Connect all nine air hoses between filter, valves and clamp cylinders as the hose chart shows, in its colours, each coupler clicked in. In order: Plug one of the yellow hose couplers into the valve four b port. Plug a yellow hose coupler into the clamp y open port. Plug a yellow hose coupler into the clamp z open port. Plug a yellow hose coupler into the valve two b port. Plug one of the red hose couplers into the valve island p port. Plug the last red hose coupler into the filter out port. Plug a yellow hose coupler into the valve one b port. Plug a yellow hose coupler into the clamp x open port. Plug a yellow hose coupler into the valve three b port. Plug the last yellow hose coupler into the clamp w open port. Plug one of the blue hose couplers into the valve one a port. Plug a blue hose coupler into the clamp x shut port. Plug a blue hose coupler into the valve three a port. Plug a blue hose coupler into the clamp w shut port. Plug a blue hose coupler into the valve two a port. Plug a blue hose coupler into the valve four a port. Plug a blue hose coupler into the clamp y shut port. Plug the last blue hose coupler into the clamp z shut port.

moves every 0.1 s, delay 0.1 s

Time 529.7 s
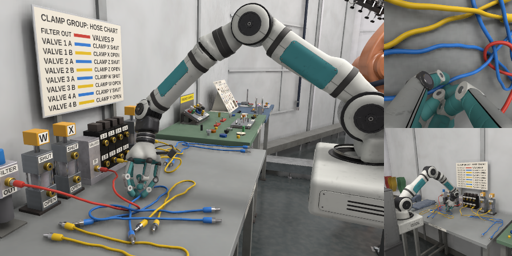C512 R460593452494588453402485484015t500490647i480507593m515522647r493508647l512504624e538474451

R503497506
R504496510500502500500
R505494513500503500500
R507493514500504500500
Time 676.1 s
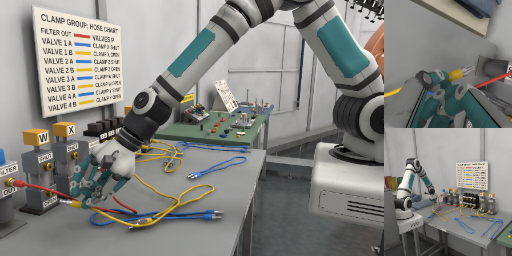C512 R439573402442579482449482584013t500488648i480507593m516521646r495502649l512504624e552456420

R499498514499504504500
R500498515500505504500
R500498513500505503500
R499498512500504503500
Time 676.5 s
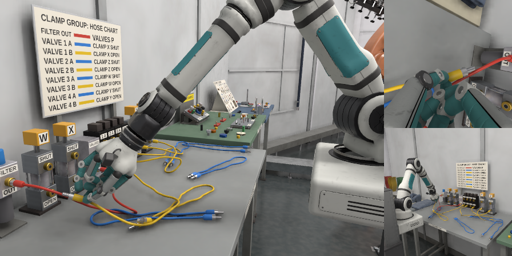C512 R438573408436576485456480588013t500488648i480507593m516521646r495502649l512504624e553456421

R499498513500504503500
R500498515500505503500
R499498515500506502500
R499498515500506501500
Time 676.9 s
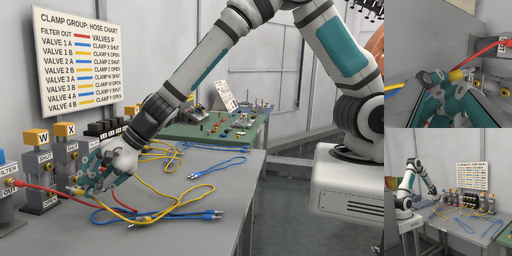C512 R437572414433574490464479591013t500488648i480507593m516521646r495502649l512504624e553455423

R499498515500506501500
R499497515500506501500
R498497514500506501500
R498497514500506501500
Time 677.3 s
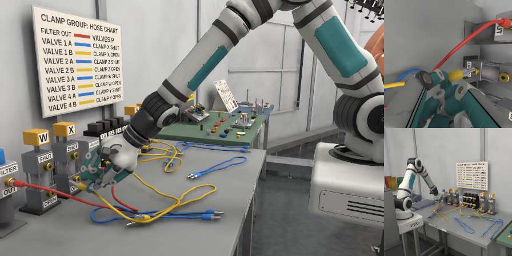C512 R436572421432574496472479594013t500488648i480507593m516521646r495502649l512504624e553456424

R499498514501505501500
R499498513501505501500
R499497512500505501500
R499497513500504500500
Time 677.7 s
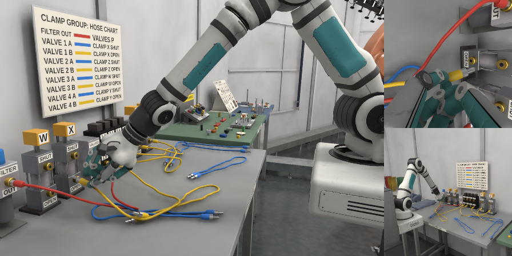C512 R435571426433574500478480596013t500488648i480507593m516521646r495502649l512504624e552456425

R500498509500503500500
hold
hold
hold
